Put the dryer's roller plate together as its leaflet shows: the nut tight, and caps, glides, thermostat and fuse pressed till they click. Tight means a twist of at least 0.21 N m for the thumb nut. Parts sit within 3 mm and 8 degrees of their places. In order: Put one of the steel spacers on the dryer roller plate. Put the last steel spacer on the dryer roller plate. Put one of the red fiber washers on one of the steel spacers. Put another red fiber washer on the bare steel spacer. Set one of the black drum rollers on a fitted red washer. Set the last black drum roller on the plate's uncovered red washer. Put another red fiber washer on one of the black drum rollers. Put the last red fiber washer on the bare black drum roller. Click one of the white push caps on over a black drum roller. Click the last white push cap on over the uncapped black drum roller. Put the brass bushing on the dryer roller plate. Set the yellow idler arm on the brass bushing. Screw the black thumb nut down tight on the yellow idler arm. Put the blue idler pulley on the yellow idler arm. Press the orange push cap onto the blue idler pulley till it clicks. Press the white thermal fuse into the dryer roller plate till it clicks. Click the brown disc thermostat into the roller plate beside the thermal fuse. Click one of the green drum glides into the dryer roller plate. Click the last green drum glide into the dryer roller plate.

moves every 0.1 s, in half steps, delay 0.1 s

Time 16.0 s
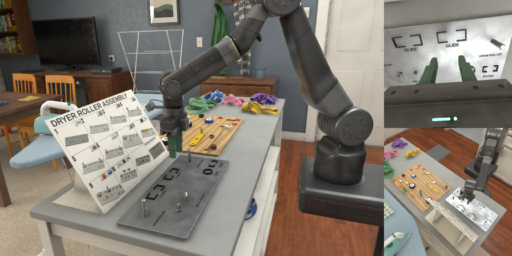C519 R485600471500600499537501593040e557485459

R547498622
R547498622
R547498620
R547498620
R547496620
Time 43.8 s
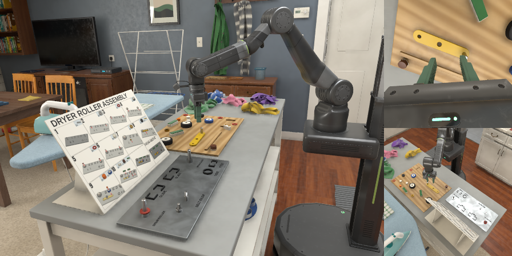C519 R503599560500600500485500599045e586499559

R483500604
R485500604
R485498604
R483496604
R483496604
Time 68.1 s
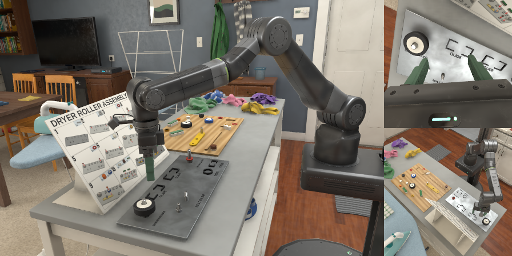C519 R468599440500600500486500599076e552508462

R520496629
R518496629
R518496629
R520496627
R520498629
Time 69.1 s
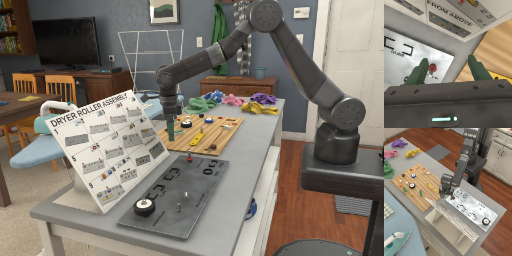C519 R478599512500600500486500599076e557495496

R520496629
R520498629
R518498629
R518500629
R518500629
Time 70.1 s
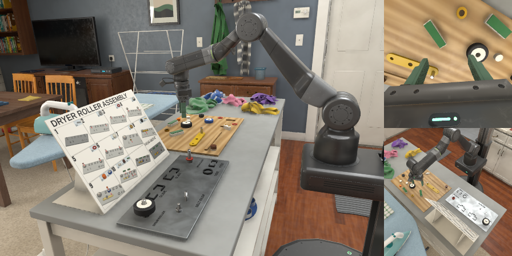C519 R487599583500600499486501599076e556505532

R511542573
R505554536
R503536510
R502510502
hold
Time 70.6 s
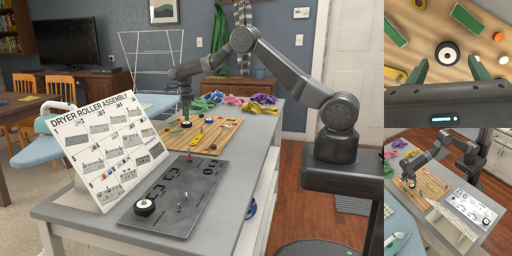C519 R489610600500600500486500599076e553515543

hold
hold
hold
R500498496
R499498494
hold
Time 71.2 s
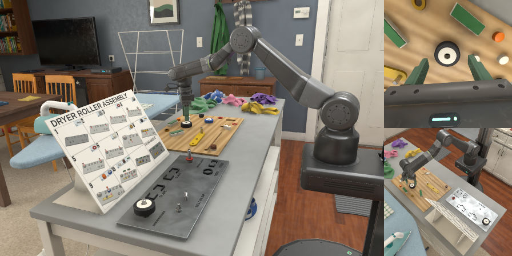C519 R489610600500600500486500599076e553515543

hold
hold
R502516500
R504532500
R504536500
R502530498
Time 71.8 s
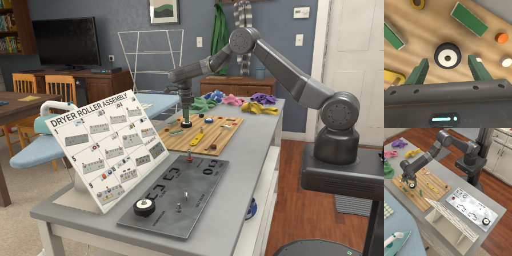C519 R489614600500600500486500599076e552516543

R502524498
R502516498
R502506498
hold
hold
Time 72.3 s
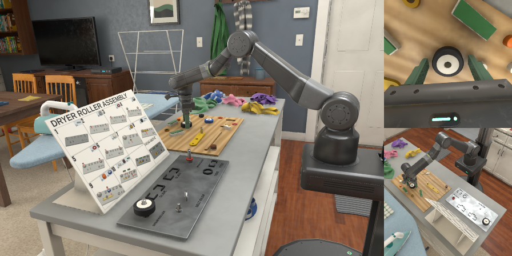C519 R490620600500600500486500599076e550519544

R502498500500500500460
R502498500500500500460
R500498498500500502460
R500498498500500502460
R502498498500500500490
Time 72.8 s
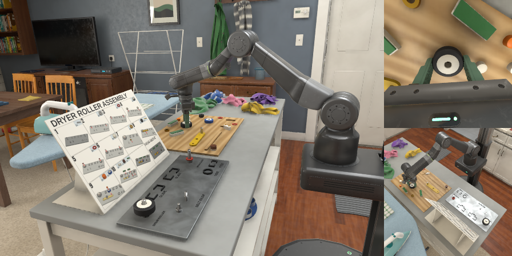C519 R489620600499600500486500599056e551518544

R502498500500500500490
R502498500500500500490
hold
R502498498
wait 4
R502470498
R502438496
R502412480
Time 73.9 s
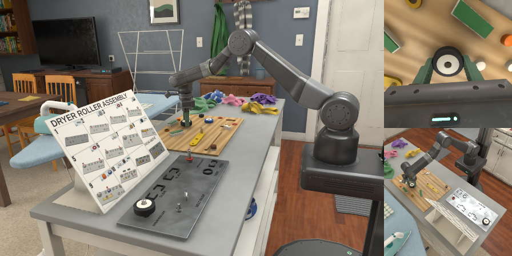C519 R490615600499600500486500599056e551517544

R504408455
R505434419
R506468389
R505490375
R506496373
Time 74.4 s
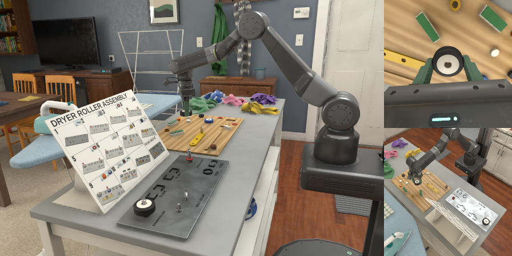C519 R490599580499600500486500599056e558502532

R508498373
R510498371
R508498371
R506500371
R506500373
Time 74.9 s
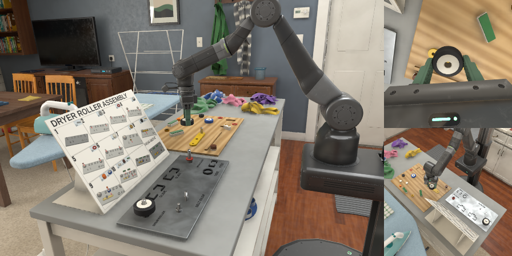C519 R492599544499600500486500599056e563492513

R506500373
R506498373
R507498375
R507500385
R507504399
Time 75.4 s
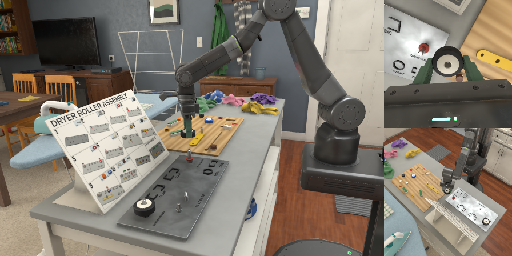C519 R494600509499600500486500599056e567487497

R506520433
R503534466
R501524490
R502506498500500500500
hold
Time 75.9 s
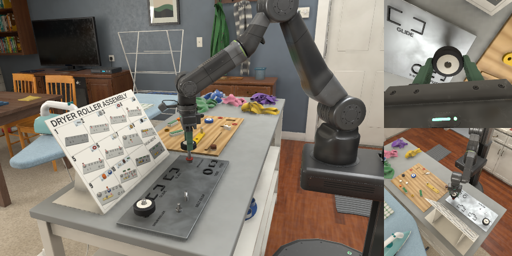C519 R494605496500600500486500599056e566488489

hold
R502498502
hold
R502498504
R502498504
R502498504
hold
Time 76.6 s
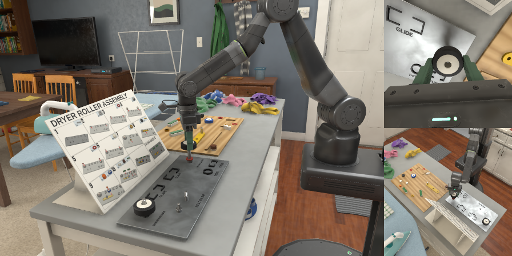C519 R494605497500600500486500599056e566488489

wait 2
R504500500
R504504500
R502508500
R502510500
R502510500
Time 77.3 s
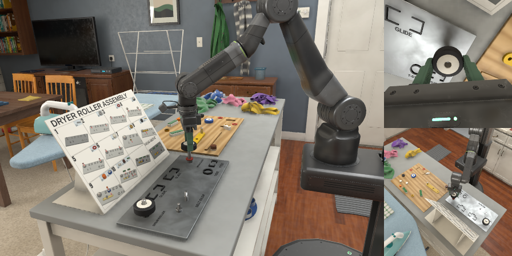C519 R494606497500600500486500599056e565489489

R502510500
R502508502
R502508502
R502510502
R504510500
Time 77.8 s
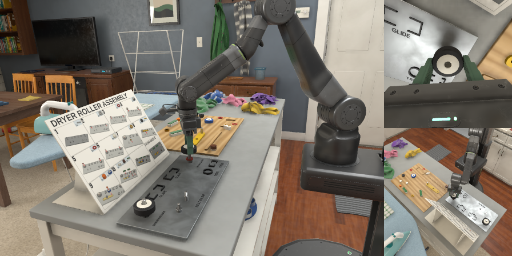C519 R494609497500600500486500599056e564490489

R504510500
R502508500
R500508502
R500508502
R502510500
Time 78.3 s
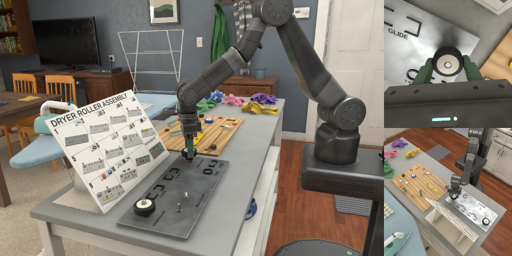C519 R494613497500600500486500599056e562491489

R502510500
R502510500
R502508502500500500515
hold
R502498502
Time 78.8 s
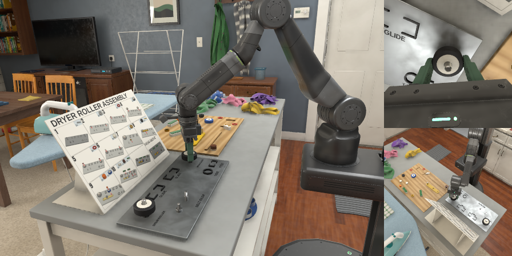C519 R494616497500600500486500599056e560493488

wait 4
R502498500
hold
hold
R502464504
R505430512500500500471
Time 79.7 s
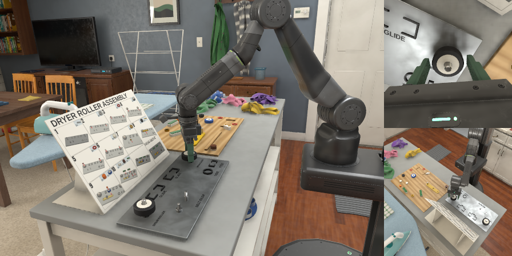C519 R494616497500600500486500599071e560493488

R516420543
R527434578
R534462607
R537486621
R538496625
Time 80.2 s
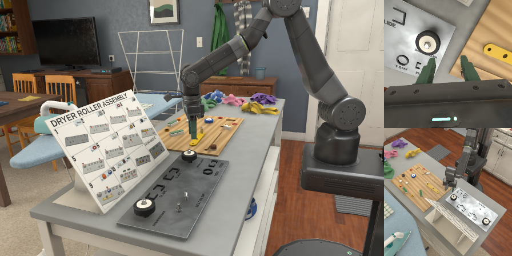C519 R499599512500600500486500599042e571485497

R538500625
R540500625
R542500625
R542498625
R539500623
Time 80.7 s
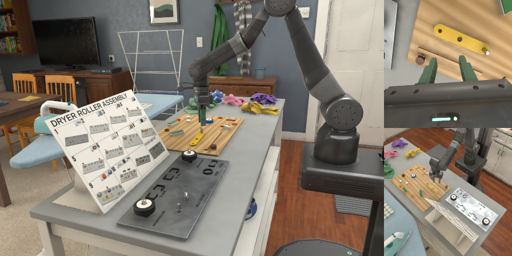C519 R509599547500600500486500599042e574484512

R539500623
R541500623
R541500623
R539500623
R539498623
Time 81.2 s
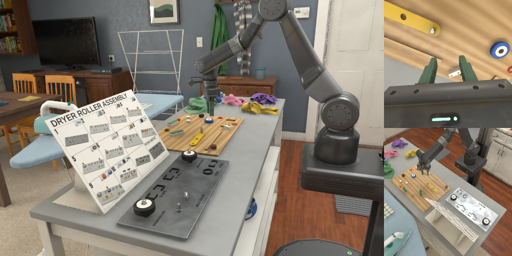C519 R520599581500600500486500599042e575488529

R539498621
R539500621
R539502621
R537508615
R534520603
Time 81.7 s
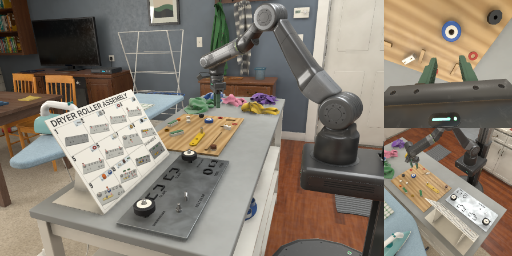C519 R531599616500600500486500599042e576497548

R522542568
R511554531
R503536508
R502510500
hold
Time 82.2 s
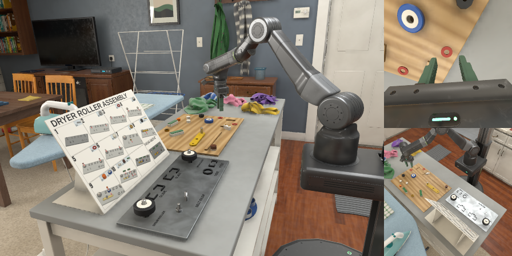C519 R536610632500600500486500599042e575507561

hold
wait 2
R500498496
R499498494
R499498494
hold
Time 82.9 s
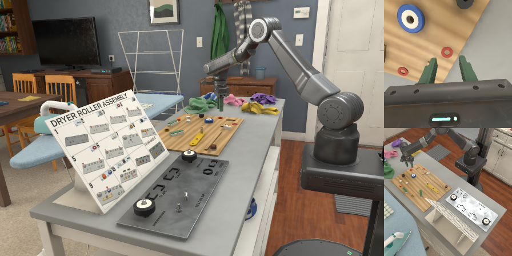C519 R535610632500600500486500599042e575507560

hold
R502516496
R504534496
R502540496
R500534498
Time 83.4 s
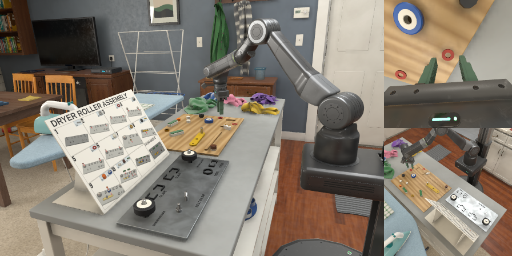C519 R536615631500600500486500599042e574508561

R502528496
R502518496
R502508498
hold
R500498498
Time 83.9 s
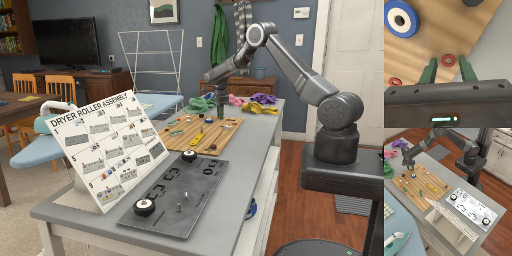C519 R536621631500600500486500599042e573511563

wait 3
R502498498500500500460
R502498498500500500460
R502496498500500500460
hold
R500498498500500500473
hold
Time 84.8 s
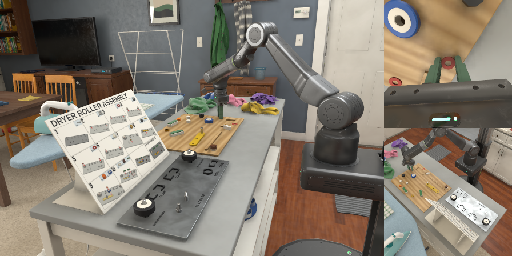C519 R536620631500600500486500599026e573511563

R502494498
R502470498
R502442496
R496418482
R488412461
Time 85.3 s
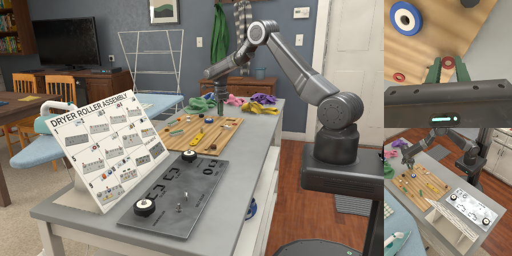C519 R536614631500600500486500599026e574508561

R477434426
R468466396
R463488383
R463496381
R465498381
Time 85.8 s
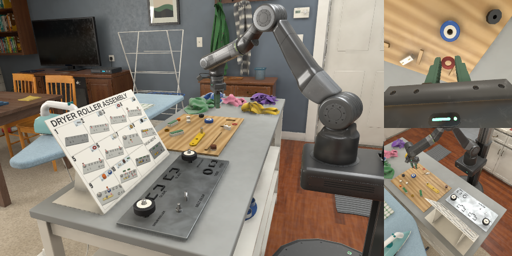C519 R529600610500600500486500599026e576495545

R467496381
R467498381
R465500381
R465500381
R465498381
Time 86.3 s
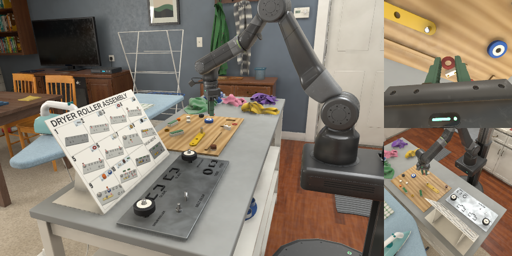C519 R519600577500600500486500599026e575487527

R465498381
R467500381
R467498381
R465498381
R463498381
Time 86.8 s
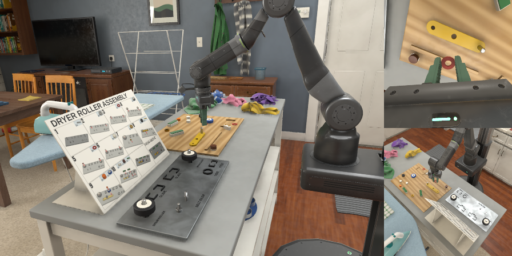C519 R509600544500600501486499599026e573484511

R465500381
R465500383
R465498385
R468500392
R473506408
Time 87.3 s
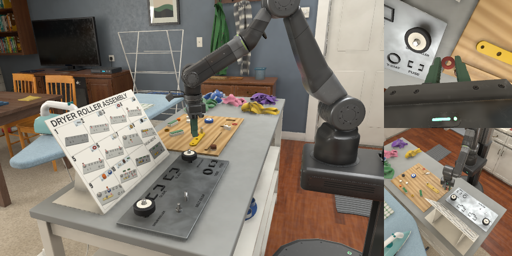C519 R498600511500600501486499599026e570485496

R482522439
R491534471
R497524490
hold
R504498502500500502500
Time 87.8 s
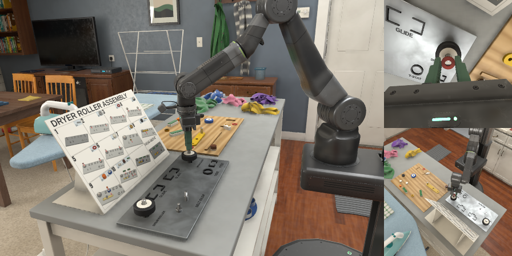C519 R494606496500600500486500599026e565489489

hold
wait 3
R502498502
R502498504
hold
hold
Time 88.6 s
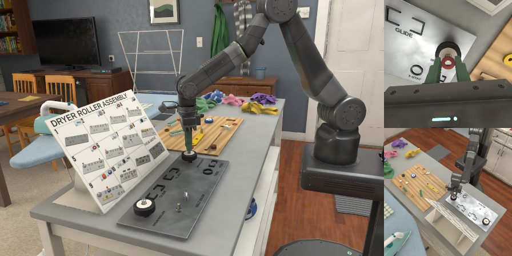C519 R494606497500600500486500599026e565489489

hold
R502500502
R498504500
R496506500
R498508500
R500510500
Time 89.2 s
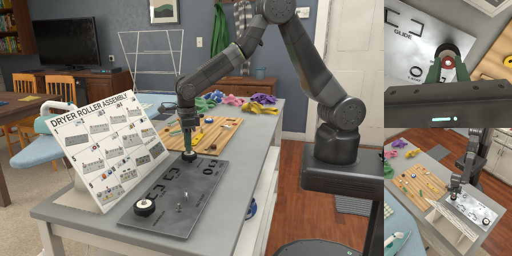C519 R493607497500600500486500599026e564490489

R502510500
R502510502
R502510502
R502508500500500500515
R502502500
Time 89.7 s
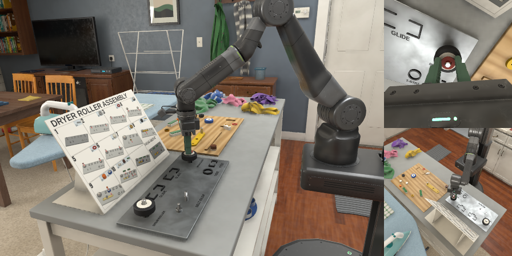C519 R493611497500600500486500599026e562491489

hold
R502496502
hold
hold
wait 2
R507466507
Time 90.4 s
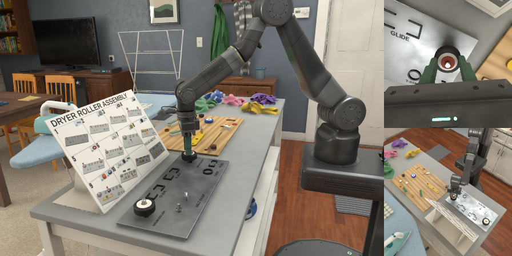C519 R493611497500600500486500599041e562491489

R514438521
R531442549
R543466576
R550484590
R553494592
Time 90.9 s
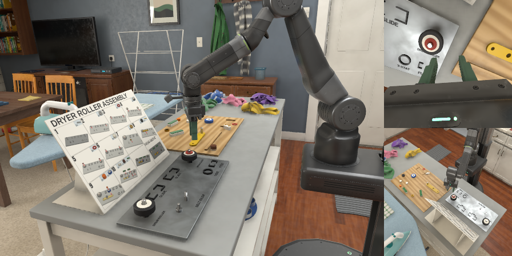C519 R500600509499600500486500599041e571485494

R555498593
R555498593
R555498593
R555498593
R555498593
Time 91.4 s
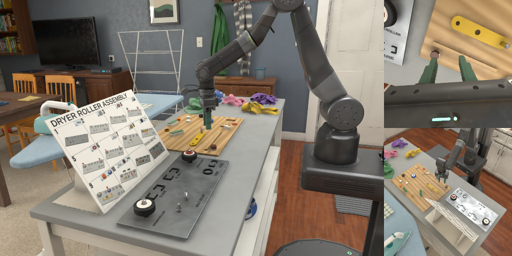C519 R514599535500600500486500599041e578481506

R555500593
R553500592
R552500590
R552498590
R553498592
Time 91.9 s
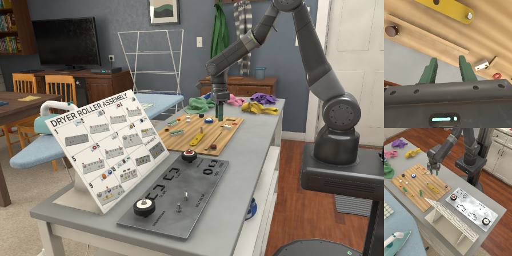C519 R529600561499600500486500599041e583480517

R553498594
R551498594
R553500592
R553502592
R550512586
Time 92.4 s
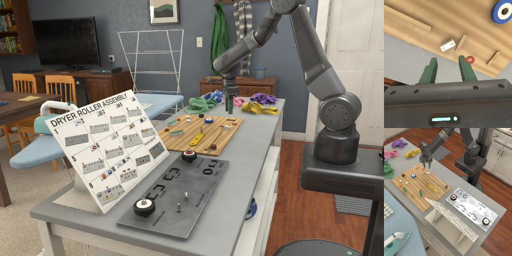C519 R543600587499600500486500599041e587482529

R545526576
R529542552
R514552525
R505534506
hold
